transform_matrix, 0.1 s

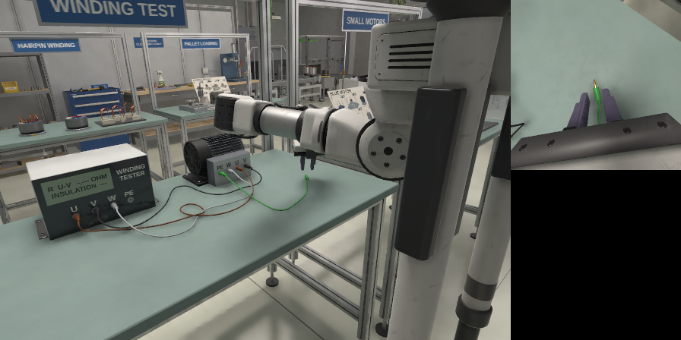R 732 -331 52, 33 -26 -91, -62 -78 0, 25. Base. Camera -5 483 442, 74 -57 -34, -62 -78 -5
matrix: 0.711 -0.621 0.329 0.732 -0.565 -0.784 -0.259 -0.331 0.419 -0.001 -0.908 0.052; gripper: 0.025
base: 0.000 0.000 0.000

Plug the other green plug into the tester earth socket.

matrix: 0.711 -0.621 0.329 0.734 -0.564 -0.784 -0.260 -0.331 0.419 -0.001 -0.908 0.048
